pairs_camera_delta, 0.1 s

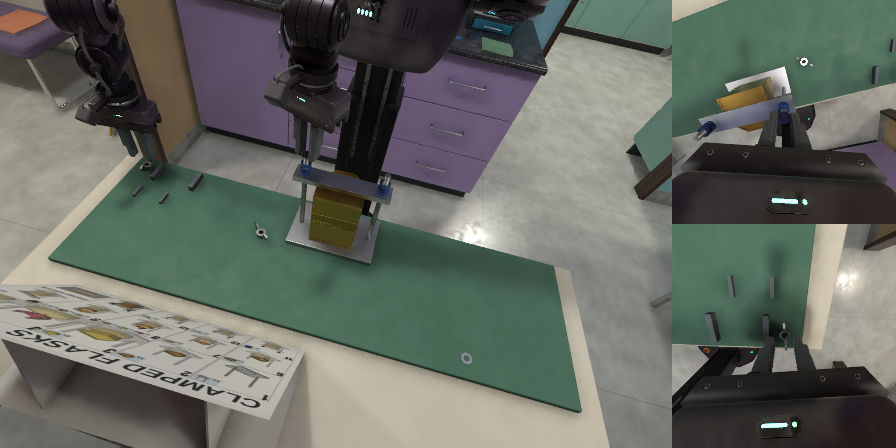R -423 -158 762, -12 62 77, -99 -17 -2, 27. L -49 -127 597, -12 62 77, -82 -50 27, 18. Base. Camera 1466, 12 -62 -77

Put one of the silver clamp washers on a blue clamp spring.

R: position x=+0 y=+0 z=+0 | L: position x=-1 y=+4 z=+4 grip=-10 | base forward=+0 left=+0 turn_left=+0.0
